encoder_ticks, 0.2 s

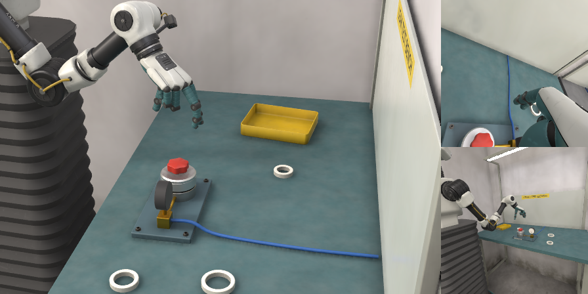R joints 31 -1 101 -16 -97 18, 542 -268 1069, 0 0 -100, 91 -42 0, 96, tips 15 -12 123, 24 105 124, 6 106 125, -10 40 66, -22 39 60. Torso joints 452. Base. Camera 925 -1488 1679, -20 86 -48, 97 23 0
2395,2036,3198,1867,945,2253,96,15,-12,123,24,105,124,6,106,125,-10,40,66,-22,39,60,452,0,0,2048

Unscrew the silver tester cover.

2375,2035,3191,1866,973,2261,96,15,-12,123,24,106,124,5,106,125,-10,40,66,-21,38,60,452,0,0,2048
